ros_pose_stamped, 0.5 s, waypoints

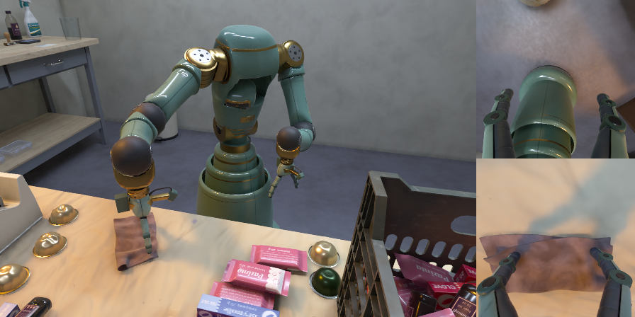R 458 -468 751, 0 0 -100, 99 -15 0, 73, tips 0 -43 96, 0 41 97. L 355 -38 643, 0 0 -100, 0 -100 0, 83, tips 0 50 96, 0 -49 97. Camera 932 -548 1165, -75 45 -48, 51 86 1
right_pose: {position: {x: 0.4583, y: -0.4683, z: 0.7505}, orientation: {x: 0.759, y: 0.651, z: 0.000, w: 0.003}}
right_gripper: {position: 0.0725}
right_thumb: {thumb_x: 0.0000, thumb_y: -0.0428, thumb_z: 0.0960}
right_index: {index_x: 0.0000, index_y: 0.0406, index_z: 0.0967}
left_pose: {position: {x: 0.3551, y: -0.0383, z: 0.6430}, orientation: {x: -1.000, y: 0.000, z: 0.001, w: 0.001}}
left_gripper: {position: 0.0832}
left_thumb: {thumb_x: 0.0000, thumb_y: 0.0496, thumb_z: 0.0964}
left_index: {index_x: 0.0000, index_y: -0.0493, index_z: 0.0967}

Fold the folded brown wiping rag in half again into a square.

right_pose: {position: {x: 0.4550, y: -0.4661, z: 0.7485}, orientation: {x: 0.767, y: 0.641, z: -0.001, w: 0.000}}
right_gripper: {position: 0.0832}
right_thumb: {thumb_x: 0.0000, thumb_y: -0.0521, thumb_z: 0.0953}
right_index: {index_x: 0.0000, index_y: 0.0544, index_z: 0.0945}
left_pose: {position: {x: 0.3554, y: -0.0388, z: 0.6431}, orientation: {x: -1.000, y: -0.001, z: 0.000, w: 0.000}}
